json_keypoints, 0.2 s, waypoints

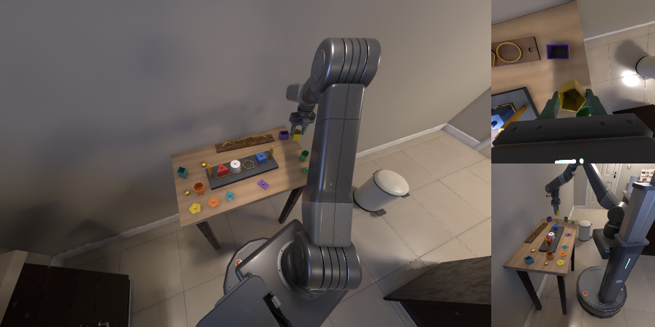R 479 438 930, 0 0 -100, 92 -39 0, 49. Base. Head 54 52. Camera -125 64 1519, 35 49 -79, 81 -58 0
{"arm": {"points": [478.5, 437.3, 1049.7, 446.9, 451.2, 929.8, 510.3, 424.2, 929.7]}, "base": [0.0, 0.0, 0.000], "head": [0.950, 0.915]}

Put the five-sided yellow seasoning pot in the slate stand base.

{"arm": {"points": [435.1, 441.7, 1094.9, 409.3, 456.6, 974.9, 460.9, 427.3, 974.8]}, "base": [0.2, -0.1, -0.001]}
